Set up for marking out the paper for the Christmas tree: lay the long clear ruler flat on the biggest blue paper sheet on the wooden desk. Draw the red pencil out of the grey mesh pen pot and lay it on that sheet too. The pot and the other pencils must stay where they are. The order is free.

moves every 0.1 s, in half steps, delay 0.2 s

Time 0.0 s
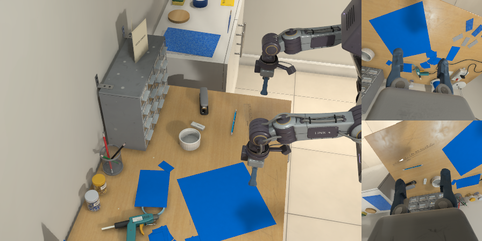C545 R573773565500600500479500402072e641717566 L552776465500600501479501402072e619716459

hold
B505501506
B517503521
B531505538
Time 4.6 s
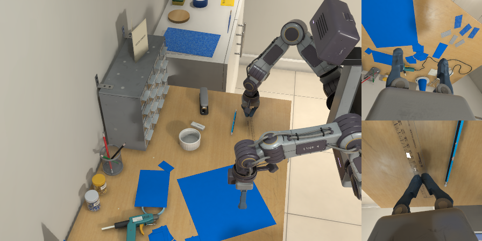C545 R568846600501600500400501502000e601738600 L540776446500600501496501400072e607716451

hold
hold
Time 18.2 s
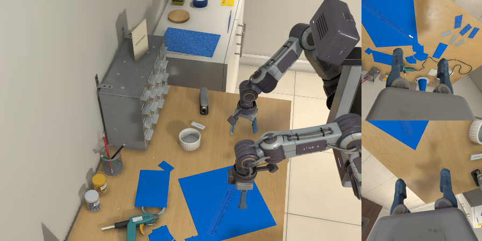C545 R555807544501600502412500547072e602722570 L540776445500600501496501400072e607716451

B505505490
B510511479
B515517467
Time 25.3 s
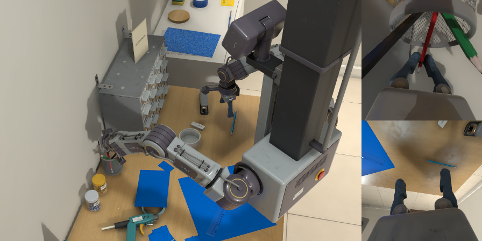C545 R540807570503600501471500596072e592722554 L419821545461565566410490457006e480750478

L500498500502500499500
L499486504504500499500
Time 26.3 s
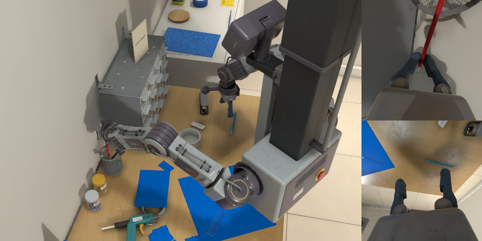C545 R540807570503600501471500596072e592722554 L419807548460556572411493456004e481745475

L502434491
L501460496
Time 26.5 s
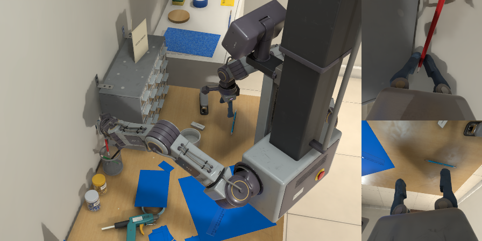C545 R540807570503600501471500596072e592722554 L419799549459554574411493456004e483741473

L501480498
hold
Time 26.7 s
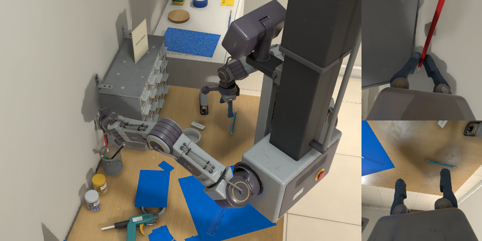C545 R540807570503600500471500596072e592722554 L419793548459554574411493456004e484737472

hold
hold
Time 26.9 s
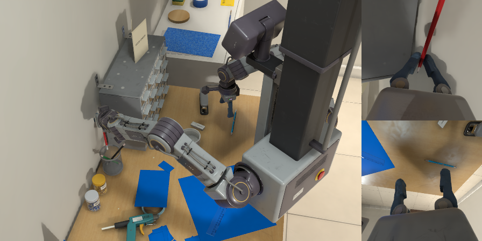C545 R540807570503600501471500596072e592722554 L419790547459554574411493456004e485736471

L509500494495500497500
L521498484490500494500
L539496469481502491500
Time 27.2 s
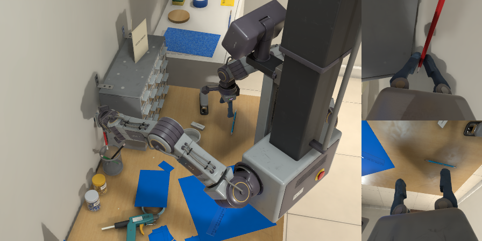C545 R540807570503600501471500596072e592722554 L419790547459554574411493456004e485736471

L555494457472504487500
L566492445464504482500
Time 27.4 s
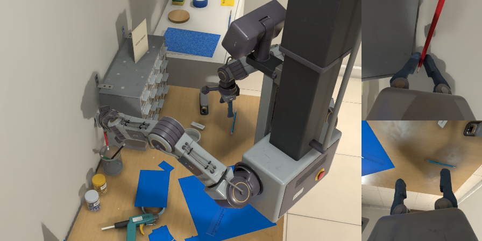C545 R540807570503600501471500596072e592722554 L420790546460556573411493456004e486735470

L575494439460504480500
L581504439458504480500
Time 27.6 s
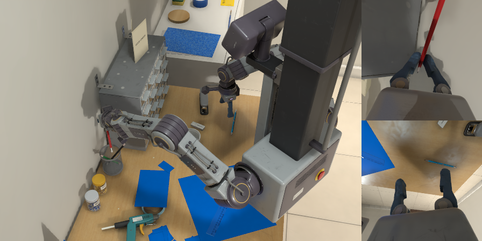C545 R540807570503600500471500596072e592722554 L425789543462562569410493457004e489731469

L588520442460504480500
L594542449462504481500
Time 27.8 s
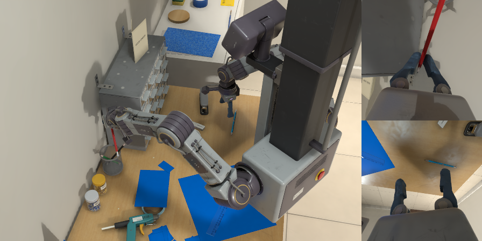C545 R540807570503600500471500596072e592722554 L429789539465568564409493458004e493726468

L599560453464504482500
L604572456464504482500
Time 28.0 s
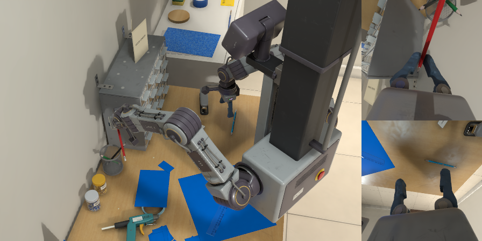C545 R540807570503600500471500596072e592722554 L438790533471579554408493461004e498722467

L607576458467504484500
L609580457467502484500
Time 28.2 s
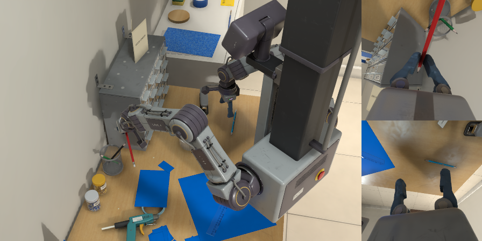C545 R540807570503600500471500596072e592722554 L446794529476585546408494462004e502720468

L609580457467504484500
L609582459467504484500
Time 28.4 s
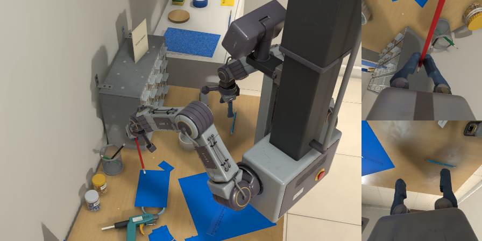C545 R540807570503600500471500596072e592722554 L455800525480590538407495464004e506719469

L609582459467504484500
L609580459467502484500
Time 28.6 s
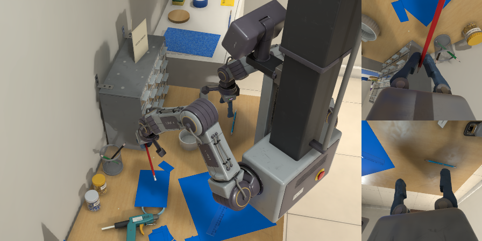C545 R540807570503600501471500596072e592722554 L464807522484594530406495465004e509718472

L607578458467502484500
L606578456469504483500
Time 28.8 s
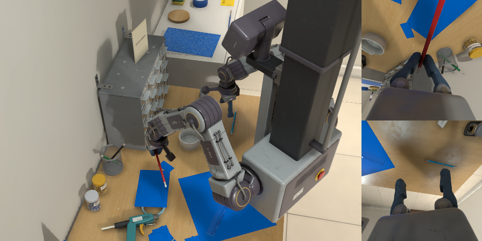C545 R540807570503600501471500596072e592722554 L473814519489597521406496466004e512718475

L603578459471504483500
L592580464474502486500e497532544
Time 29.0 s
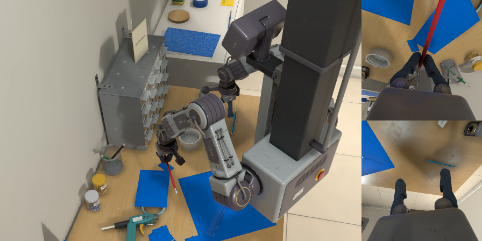C545 R540807570503600501471500596072e592722554 L482820515493599511406497467004e514720478

L577580470480502489500e478540541
L558580477488502493500e471544541
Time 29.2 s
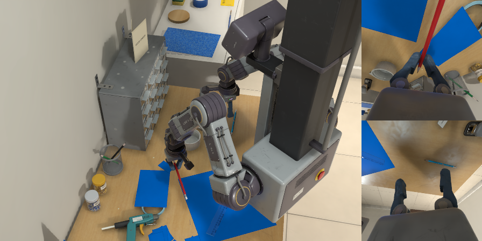C545 R540807570503600501471500596072e592722554 L491827511498600503405499469004e516722482

L541576481e473548540
L526566487e471544532
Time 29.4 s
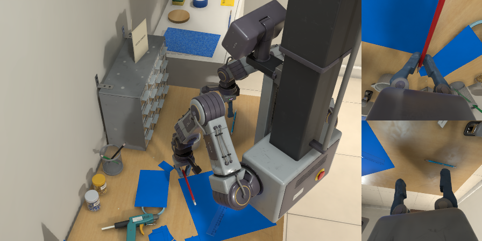C545 R540807570503600501471500596072e592722554 L498834509501600496405500469005e515725486

L516552492e468538521
L509534496e474526513
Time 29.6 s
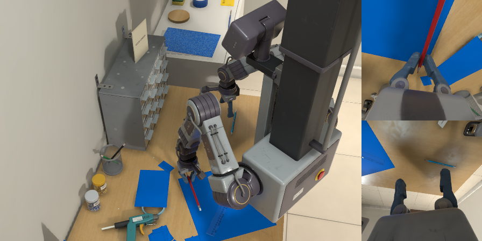C545 R540807570503600501471500596072e592722554 L501839507503600493405501469005e512729490

L504520499e486518508
L502510499e493508504
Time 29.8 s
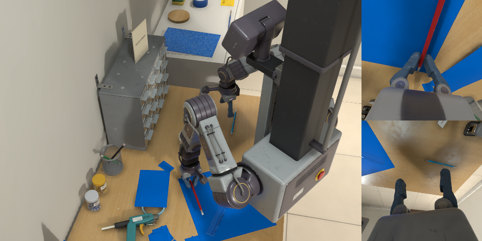C545 R540807570503600501471500596072e592722554 L504846506503600493405501470005e509733492

hold
hold
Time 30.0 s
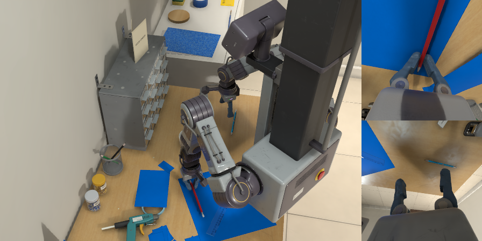C545 R540807570503600501471500596072e592722554 L504848506503600493405501470004e508734493

hold
L500500500500500500518
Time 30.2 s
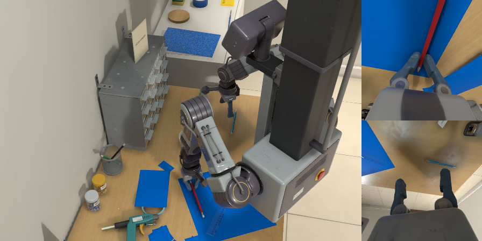C545 R540807570503600501471500596072e592722554 L504849506503600493405501470004e507735493

hold
hold
hold
